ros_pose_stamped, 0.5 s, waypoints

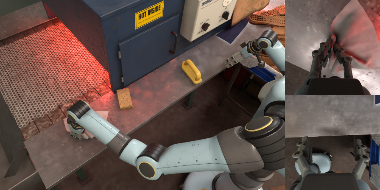R 431 -303 63, 46 -1 -89, 0 -100 1, 104. L 574 564 13, 21 14 -97, 49 -87 -2, 3. Camera 38 615 934, 47 -36 -81, -61 -79 0
right_pose: {position: {x: 0.4315, y: -0.3025, z: 0.0630}, orientation: {x: 0.971, y: -0.001, z: 0.238, w: 0.003}}
right_gripper: {position: 0.1040}
left_pose: {position: {x: 0.5736, y: 0.5639, z: 0.0130}, orientation: {x: -0.959, y: -0.253, z: -0.122, w: 0.042}}
left_gripper: {position: 0.0029}

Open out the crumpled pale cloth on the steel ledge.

right_pose: {position: {x: 0.4321, y: -0.3023, z: 0.0627}, orientation: {x: 0.971, y: -0.001, z: 0.237, w: 0.003}}
left_pose: {position: {x: 0.5699, y: 0.5691, z: 0.0325}, orientation: {x: -0.958, y: -0.257, z: -0.124, w: 0.038}}
left_gripper: {position: 0.0045}
